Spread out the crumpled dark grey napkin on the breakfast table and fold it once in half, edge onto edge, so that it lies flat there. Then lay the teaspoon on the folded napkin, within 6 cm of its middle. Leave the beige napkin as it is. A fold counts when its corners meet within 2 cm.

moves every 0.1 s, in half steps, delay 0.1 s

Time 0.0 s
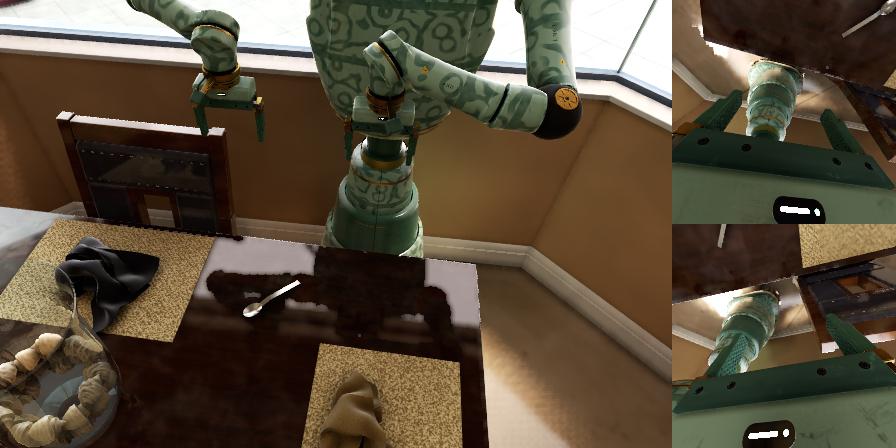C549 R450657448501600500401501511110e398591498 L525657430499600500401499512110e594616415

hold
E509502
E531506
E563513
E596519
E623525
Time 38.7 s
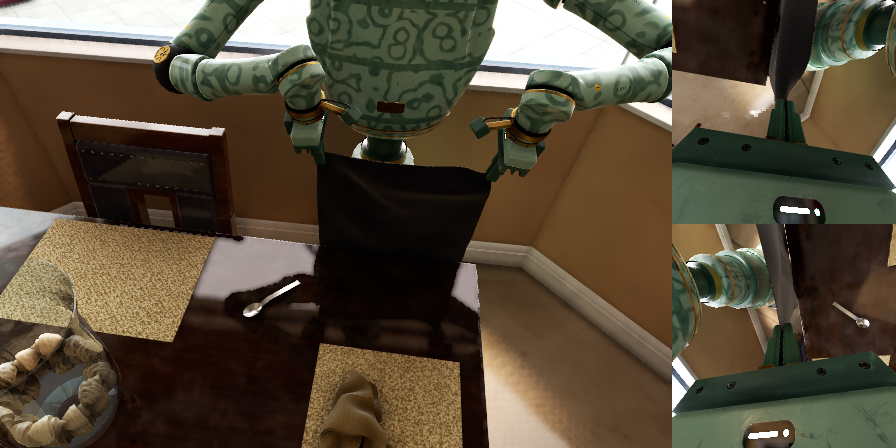C549 R496656427516597516487519403002e427622454 L579656416488597520514482597002e651602434

hold
hold
R498500501
hold
L500498500500502500500
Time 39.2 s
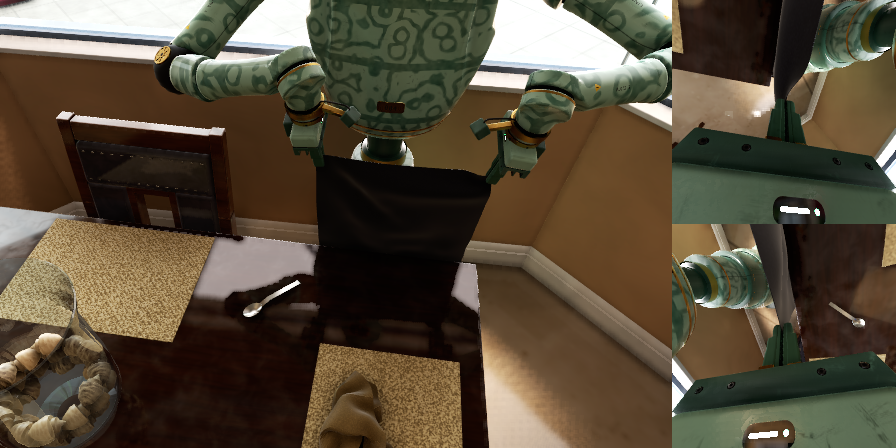C549 R496656427516597516487518402002e427622454 L579656416488597519513483598002e651602434

hold
hold
hold
hold
hold
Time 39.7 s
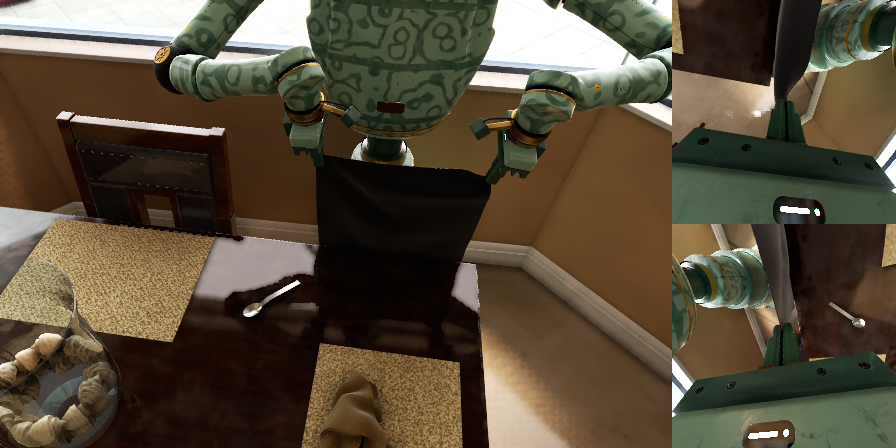C549 R496656427516597516487518402002e427622454 L579656416488597519514483597002e651602434

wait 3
R496528470492500501500 L496530470494500500500
R492558437486500503500 L492560437487500500500
R488570426484500503500e539556521 L490570425484500501500
R487570424482500502500e544558523 L490568425482500504500
R488568428482500502500e545552521 L490568427482500504500
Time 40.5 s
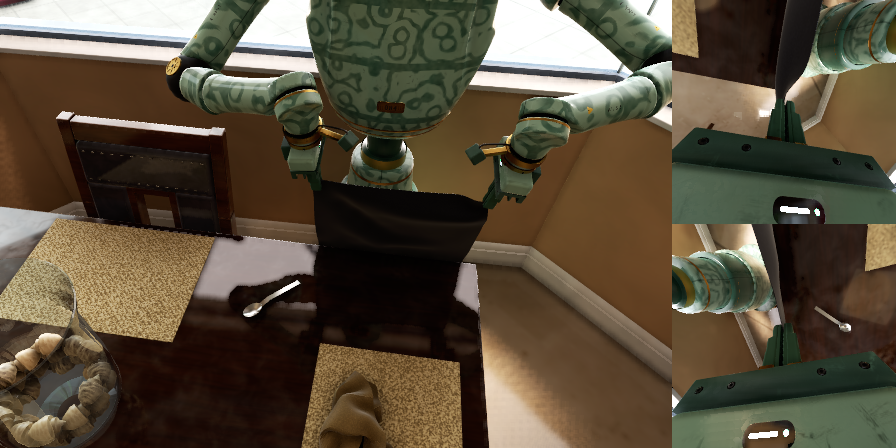C549 R494668414515599507487509401002e434633458 L577668403488599511514491599002e646610432

R488566428482500502500 L490568427482500502500
R488566428480502503500 L490564425480500503500
R486562427478502503500 L490560425480500503500
R486554429478500503500 L490554427478500503500
R489546430476500504500 L489548430476500504500
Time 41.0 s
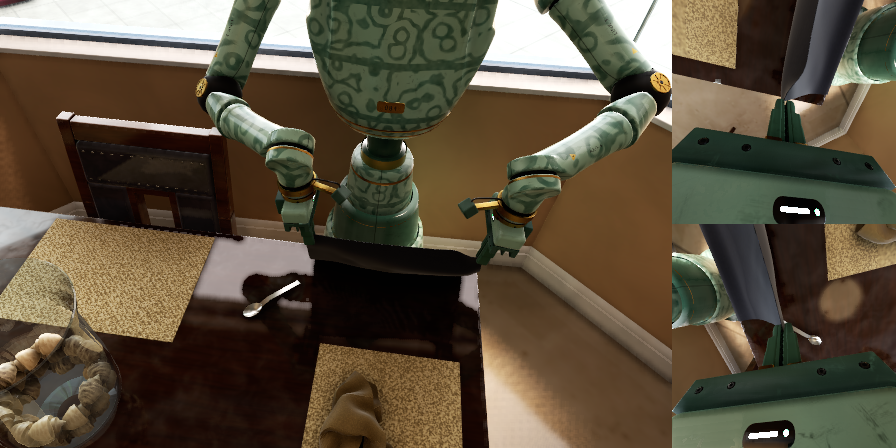C549 R491686394513599491486493401002e445641459 L574686383485599496515506599002e636620431

R491540429474500505500 L489542430473498503500
R489536430474500505500 L489536430473498503500
R489534430473500503500 L491534429474500505500
R489532430473500503500 L491532429474500505500
R490532432472500503500 L490532432472500503500
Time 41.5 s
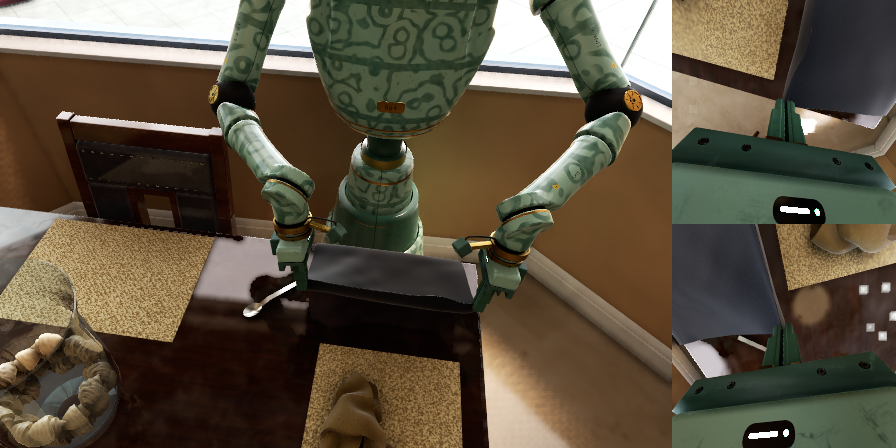C549 R488697375510595470487472405002e451641456 L572697363482595474514528595002e627627429

R490532432472500503500 L491532431472500503500
R491530431473500503500 L491532431474500505500
R491526436476500504500 L491528436476500504500
R493516460484500503500 L494516458484500501500
hold
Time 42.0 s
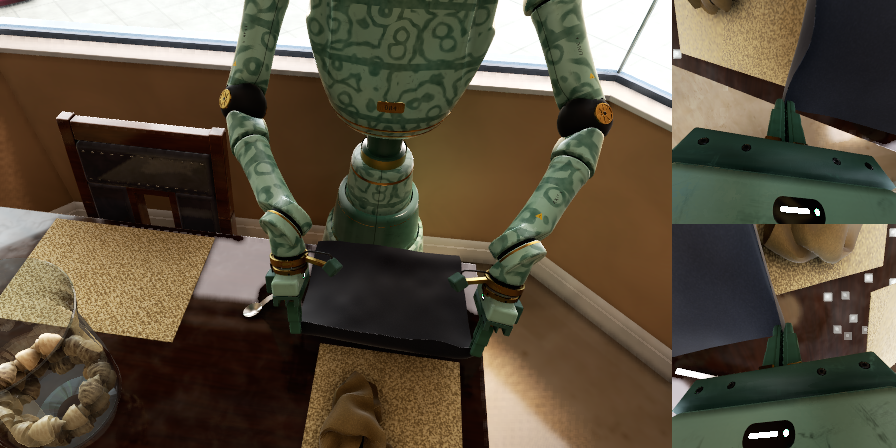C549 R486706357507587450488451413002e458639450 L569706346479587455513548587002e615630428

R500498500
R501498502498500501500
L500498500498500501500
hold
hold
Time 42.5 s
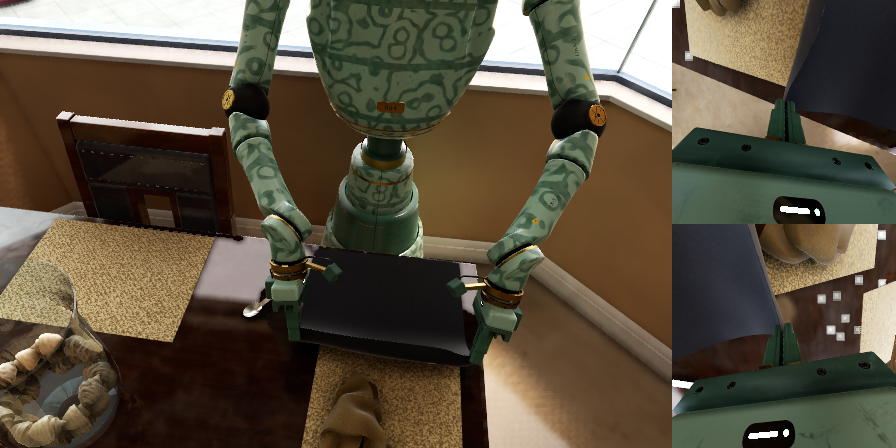C549 R486706357507586449488450414002e458639451 L569706345479586453513550586002e615630428

hold
hold
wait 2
R506480532 L506482536500498500500
R510462562500498500500 L511462570500496500500
R513456576500496500500 L514454586500496500500
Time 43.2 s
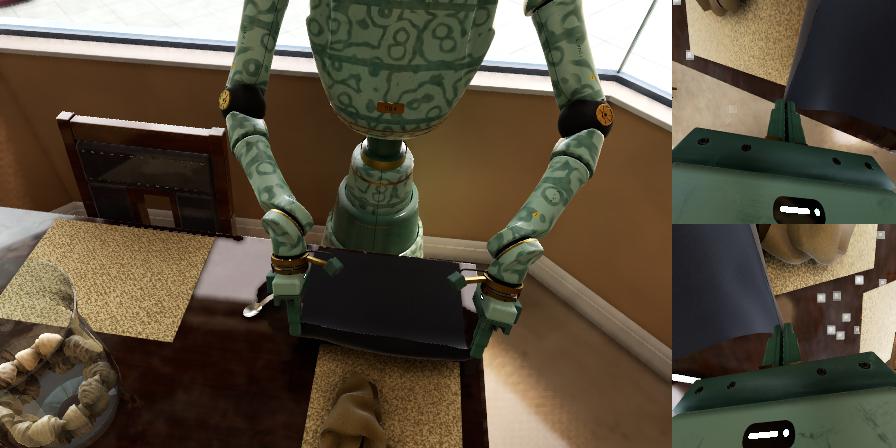C549 R487702363507586449489450414002e453642456 L570702352480586452511550586002e624631432

R513458576 L514458586501496502500
R512466572502498499500 L513468582
R511478570502498499500 L511478576502498499500
R510498568502498499500 L510496573504498499500
R509516564504498501500 L509516569504498501500
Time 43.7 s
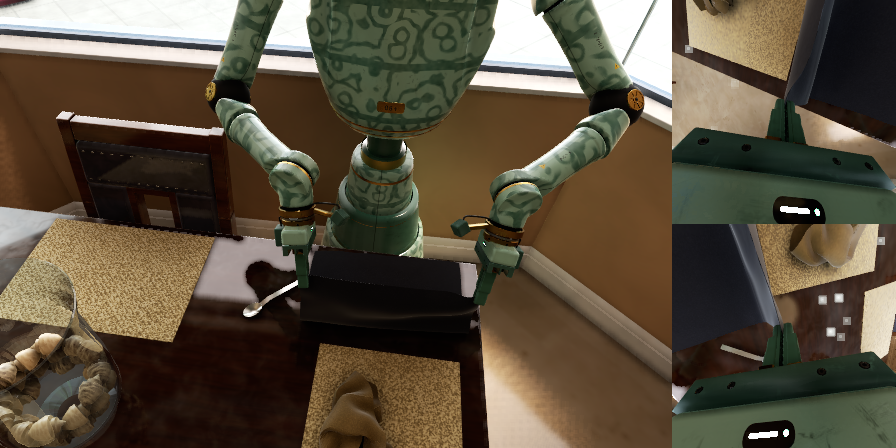C549 R490695383509586450490450414002e444646471 L573694374481586453509550586002e639630443

R508530561504498501500 L507532563504498501500
R507540559504498499500 L505540559504500499500
R505546558504500499500 L507544559504500499500
R505546558506500500500 L507544559504500501500
R507546559 L505546559506500500500
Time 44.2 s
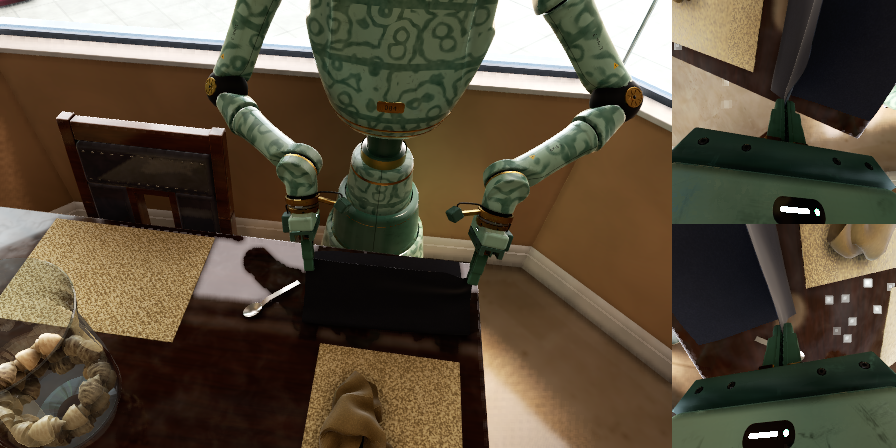C549 R492705399510588454491454412002e442649481 L575705390482588456509546588002e643634452

R507546559504500501500 L507546557
R505546558504500501500 L507546557504500499500
R505546558506500498500 L505544558506500500500
R507546557506500498500 L505544558
R505542553 L506542555504500499500
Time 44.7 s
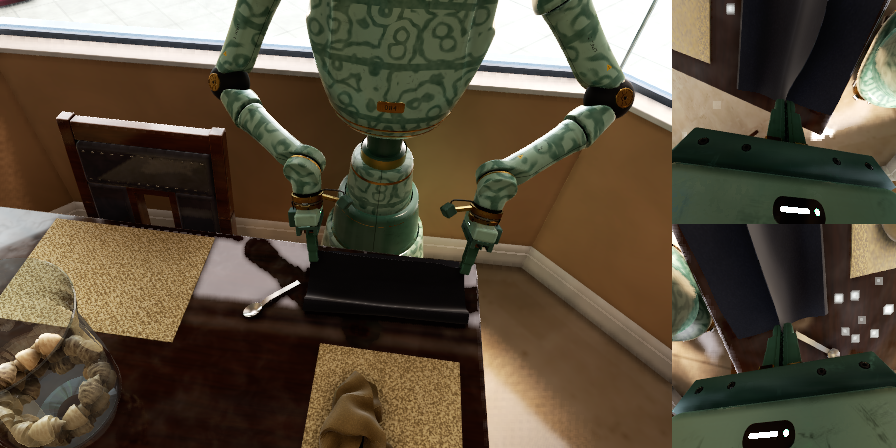C549 R493718415510590458490459410002e442651491 L577718406482590460509542590002e644637460

R503526535503500501500 L503526535
hold
hold
hold
hold
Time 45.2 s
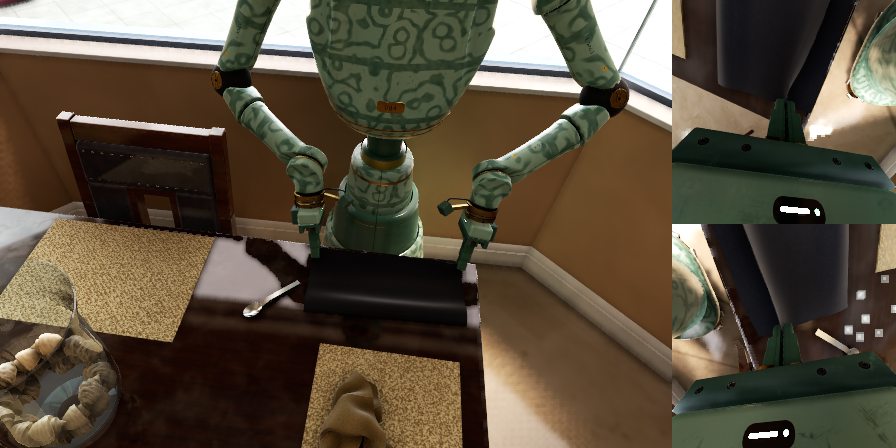C549 R494722419510591459490460409002e442651494 L577722410482590461509541591002e644638462

hold
R501502516499500498510 L501502516500500500510
R502504531500500500519 L505504532501500502519
R501500535503498501500 L506500536503500501500
R498488530504500499503 L506488530506500500503
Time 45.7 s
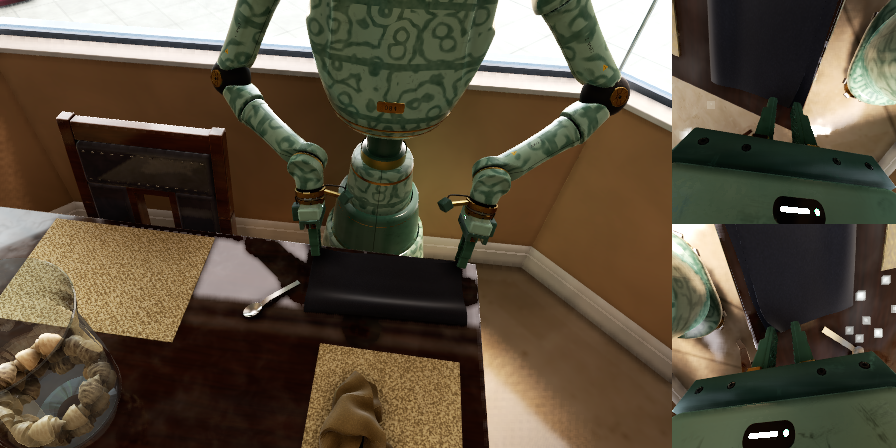C549 R494722424510591459491460409021e441651497 L578722416482591462509540591021e645638465

R492468520512500498500 L513468519512500498500
R486448509518500498500 L515446508518500498500
R482430502525500498500 L518430498525500498500
R480422498525500498500 L521424493527500497500
R487448498516500499500 L513450496516500499500
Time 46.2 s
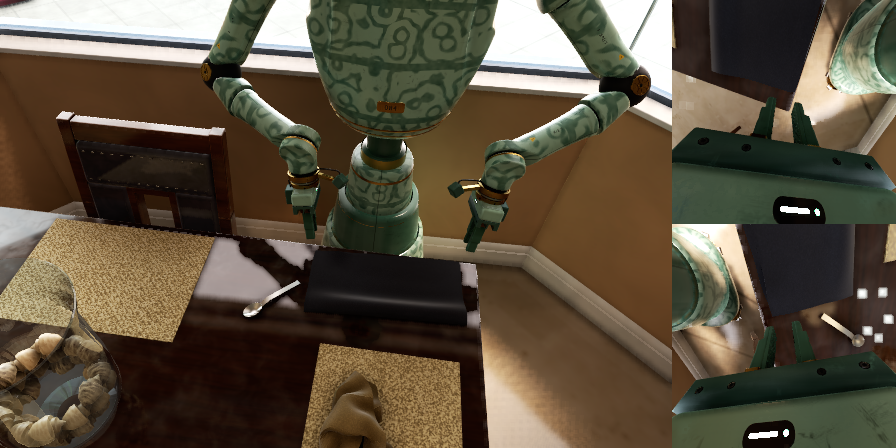C549 R490707427512596475490476403024e435647494 L582707418484596478509523597024e652629459

L504482499
hold
hold
hold
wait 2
R497500499 L499500498
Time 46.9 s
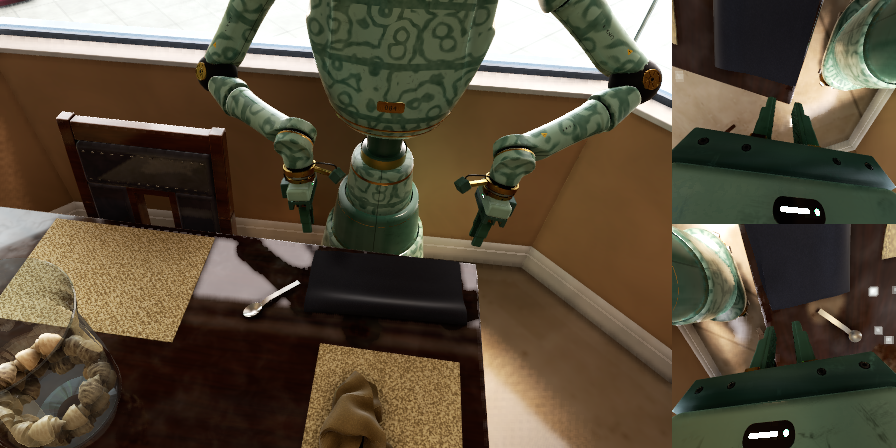C549 R489705427512597478490479403024e435647493 L583705418484597481509521597024e653627458

hold
hold
hold
R488502477504484501503 L511486496
R475504451509470501505 L524474490
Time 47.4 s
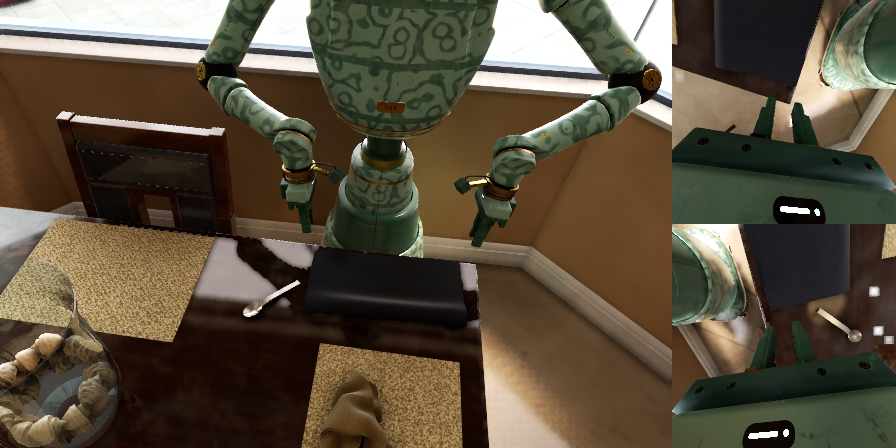C549 R488705425512597479495480402027e434646491 L584704417484597480509521597024e654627458

R469504439511466501500 L529470486
R469506441511466501500 L527472487502500499500
R470504443511464501500 L528472488
R469504445511464501503 L528470488
R469504445511466501500 L527470487
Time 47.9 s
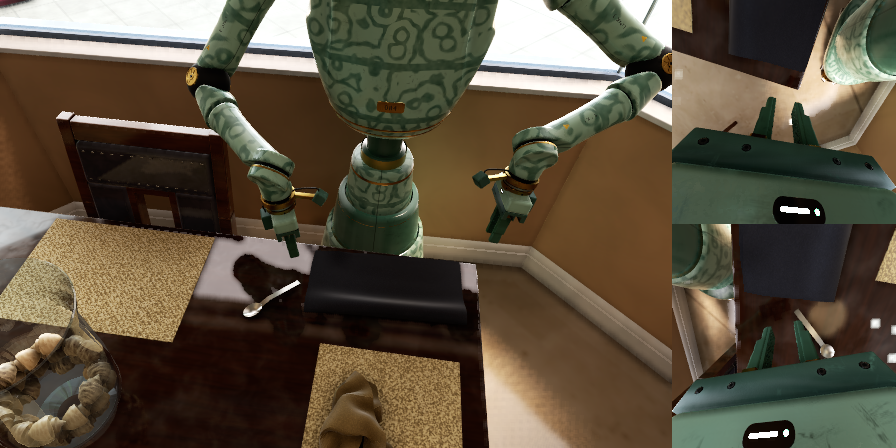C549 R480707409516599495528490404032e434642473 L592696413484597481509521597024e659618458

R468506443511466501500 L527472487
R469508445509466501500 L526472489
R471512451509470501503 L524474490
R476522460507476502500 L520480491
R483534470504482501500 L515484495
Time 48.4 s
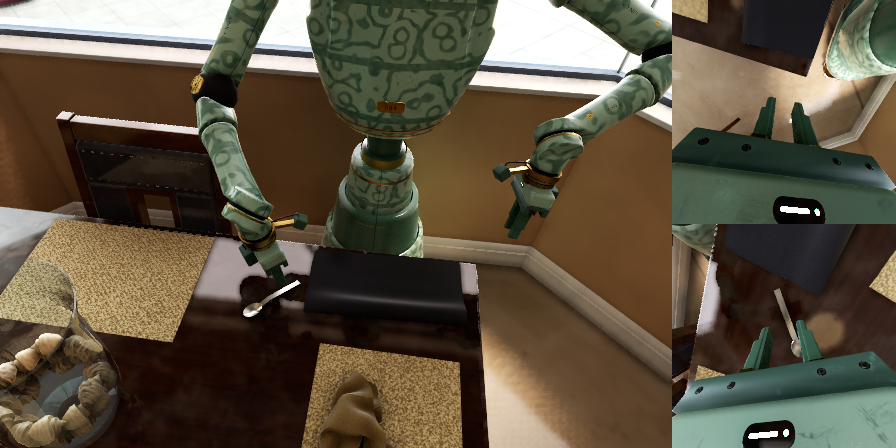C549 R472711394515598509555499416035e443637456 L598689410484597481509521597024e663611459

R490548484503488501500 L509490497
R494554494 L504496499
R497538499
hold
hold
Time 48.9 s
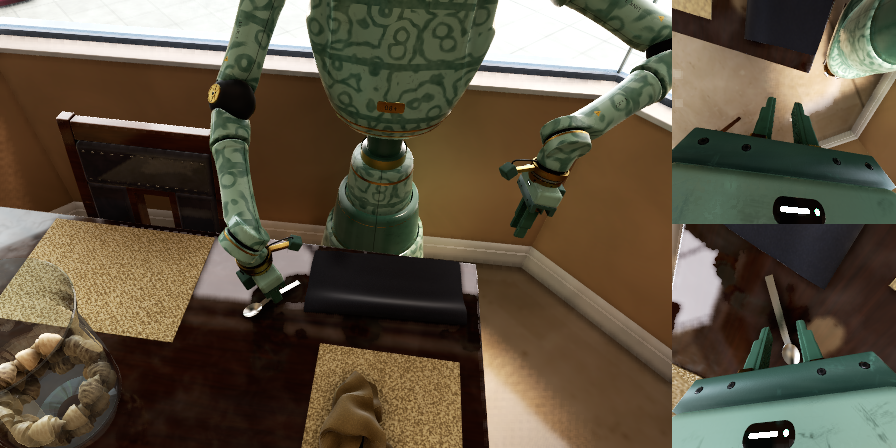C549 R470721392515598511559500419035e451637451 L600687410484597481509521597024e664610459

R499500503
hold
hold
hold
L501498502
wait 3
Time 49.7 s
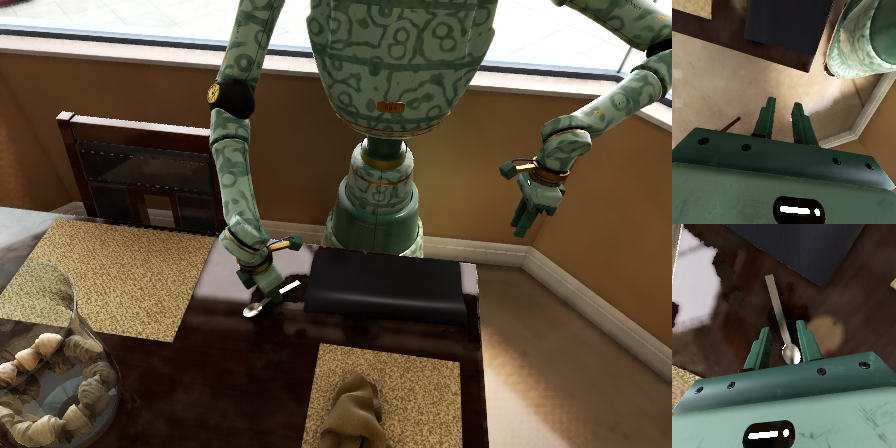C549 R470721392514598511559500419035e450637452 L600687410484597481509521597024e664610459

R501518502498496501500
R501532504498494501496
R501524504
R499506503500500500496
R500500500500500500500
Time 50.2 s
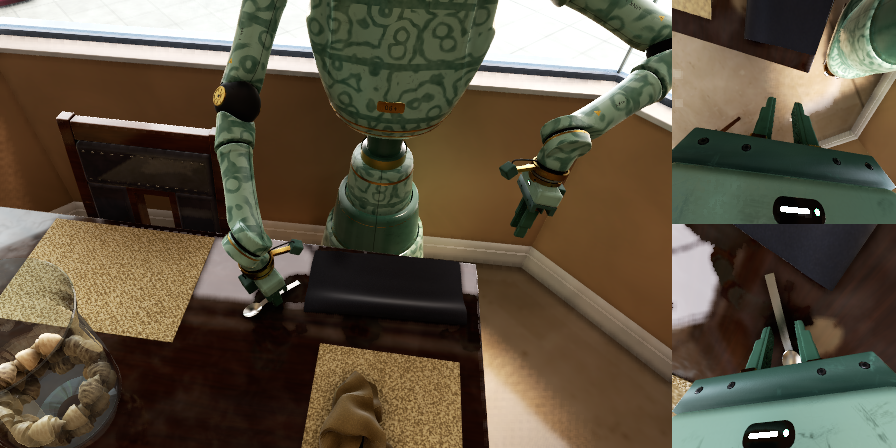C549 R470726393514598511561500421027e453638451 L600687410484597481509521597024e664610459

R500500500500500500496
hold
R500498500500500500496
hold
R500498500500500500496
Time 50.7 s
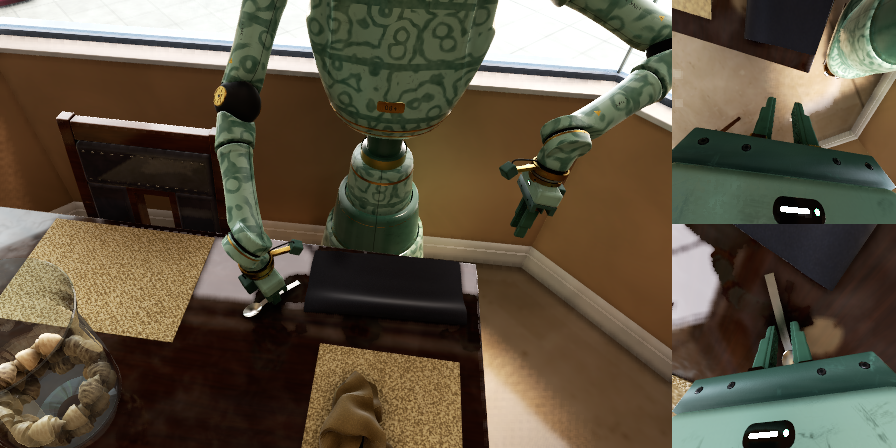C549 R470726393514598511561500421019e454638450 L600687410484597481509521597024e664610459

hold
R501500502500500500496
hold
R500500500500500500497
hold
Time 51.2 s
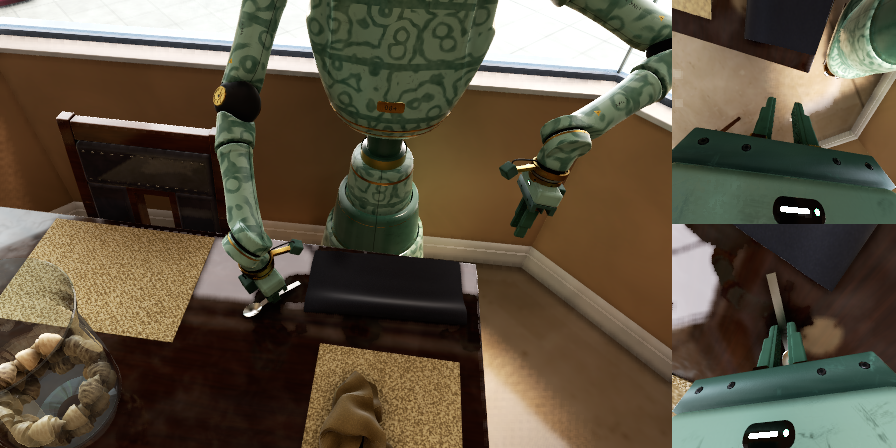C549 R470726393514598511561500421010e454638450 L600687410484597481509521597024e664610459

R503496501
R511474502500504500500
R525452504500510500500
R544446506500518500500
R565450510500524500500
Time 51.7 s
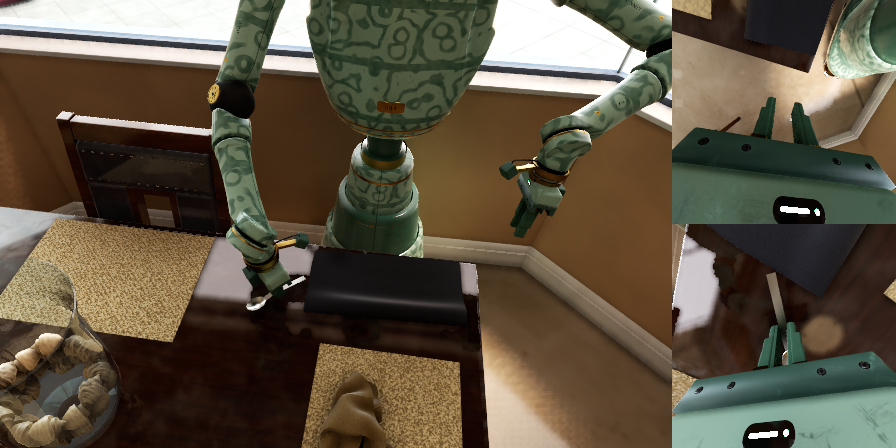C549 R476717393514599509555500416010e449639454 L600687410484597481509521597024e664610459

R582460510500528500500
R589472512500532500500
R593482513502534499500
R593490513502536499500
R595496512500536500500
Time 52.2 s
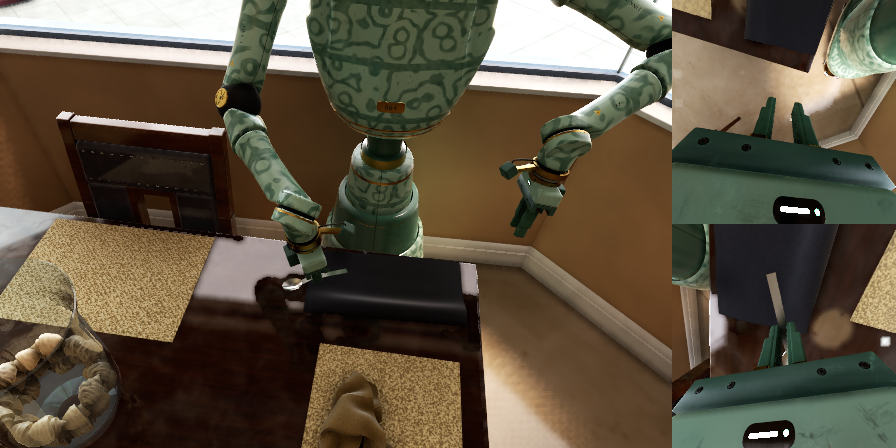C549 R500710397516599505527500404010e455642456 L600687410484597481509521597024e664610459

R593500513500536500500
R593504513499534498500
R589510512499532498500
R580524511500528500500
R571536510500522500500
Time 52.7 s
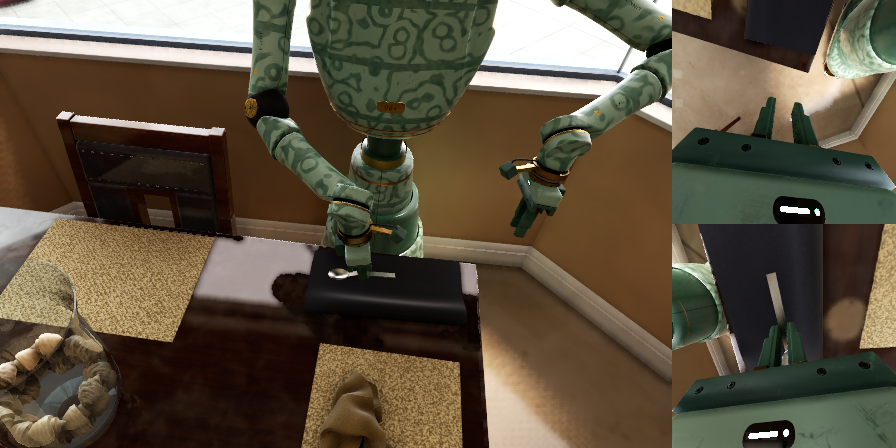C549 R524713400517599500496501400010e471646456 L600687410484597481509521597024e664610459

R554540509498516501500
R536542507498510501500
R518538502
R506532500499502498500
R503518501
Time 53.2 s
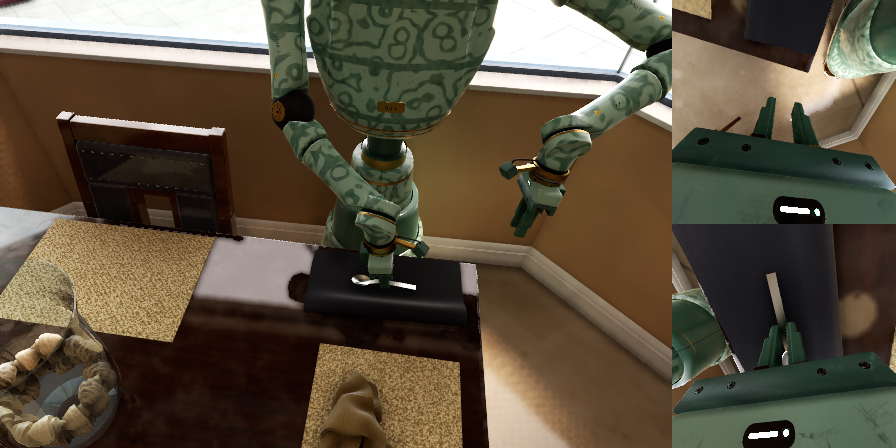C549 R534724401517599498486500401010e481645455 L600687410484597481509521597024e664610459

hold
hold
hold
R498500501500500500519
hold
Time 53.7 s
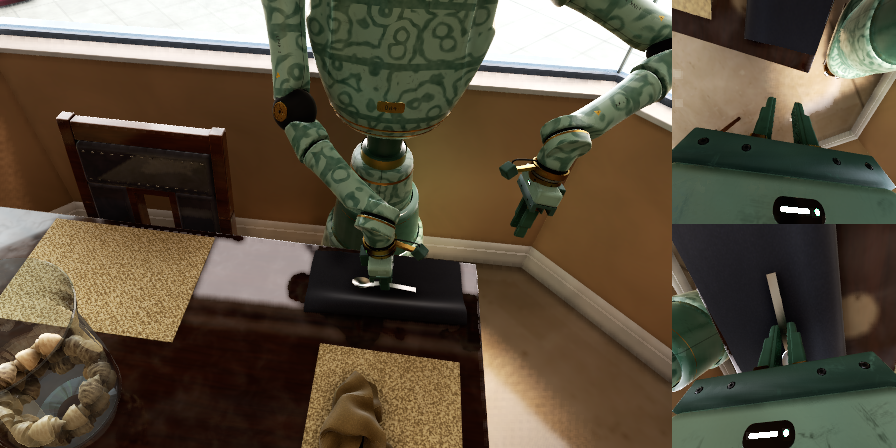C549 R534725401517598498486500401019e481646455 L600687410484597481509521597024e664610459

hold
hold
R500494500
R496472501
R491446503
R477434506
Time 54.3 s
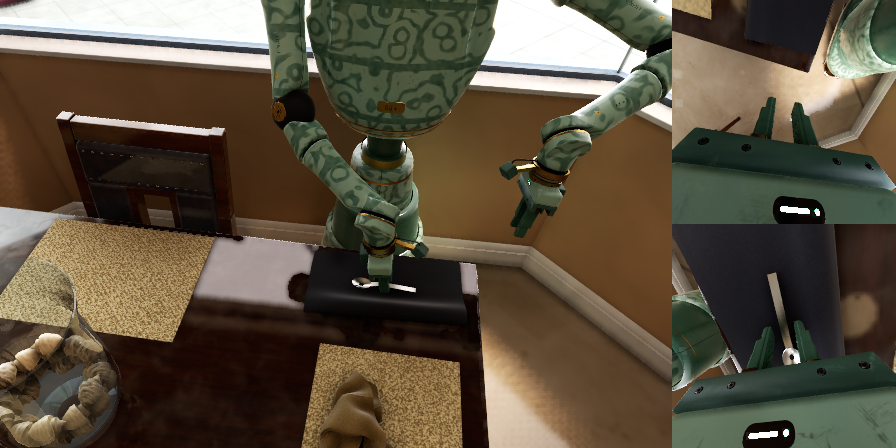C549 R533720401517598498486500401029e478646457 L600687410484597481509521597024e664610459

R463432510
R448432515
R437432519
R429432522
R427430521
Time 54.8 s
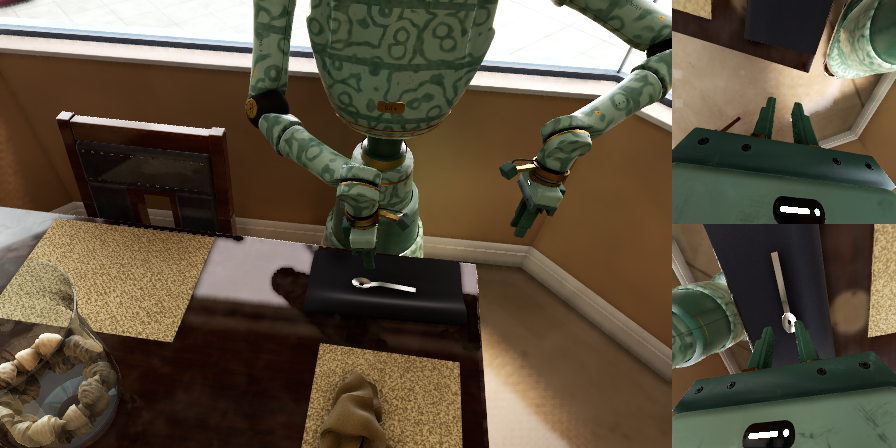C549 R520702405518598497486499401029e461648462 L600687410484597481509521597024e664610459

R427430521e436490517
R431436521
R456462515
hold
R499498498501500502500
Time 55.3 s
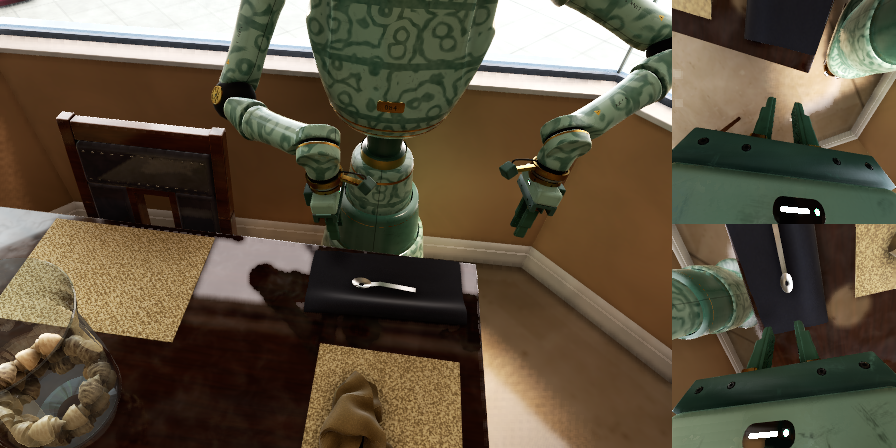C549 R504687410518598497486500401029e448645465 L600687410484597481509521597024e664610459

L500500500
hold
R499500503
hold
hold
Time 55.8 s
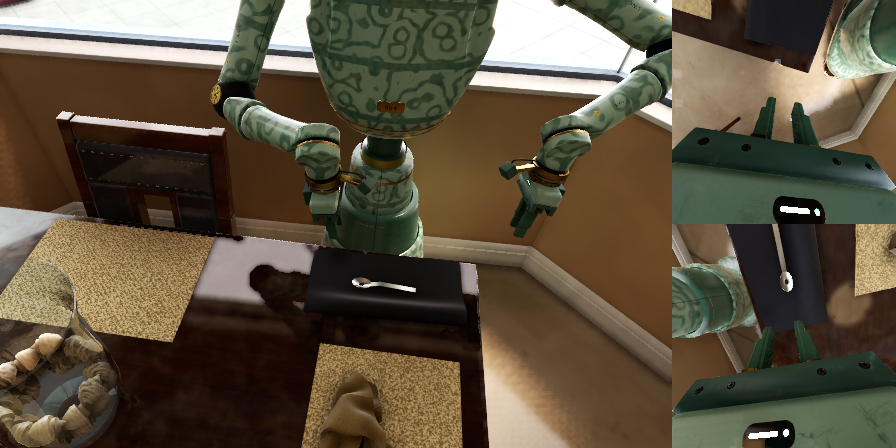C549 R504687409517599497486500401029e448645465 L599687410484597481509521597024e664610459

hold
hold
hold
hold
hold
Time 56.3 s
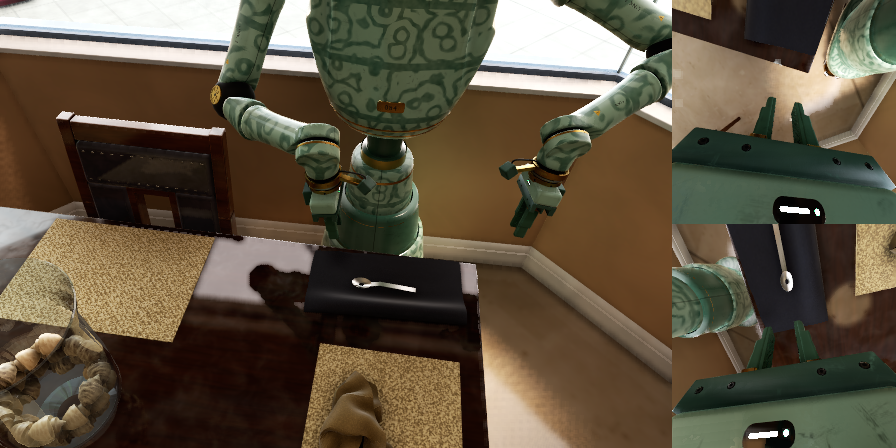C549 R504687409517599497486500401029e448645465 L600687410484597481509521597024e664610459

hold
hold
hold
hold
hold
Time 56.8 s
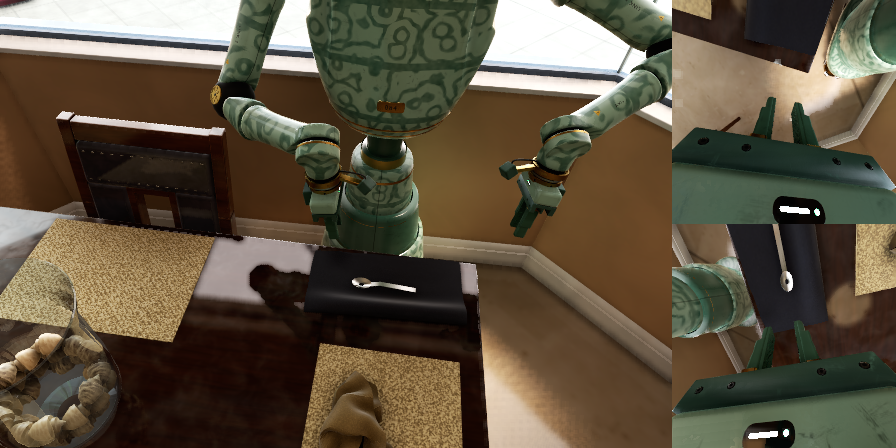C549 R504687409517599497486500401029e448645465 L600687410484597481509521597024e664610459

done
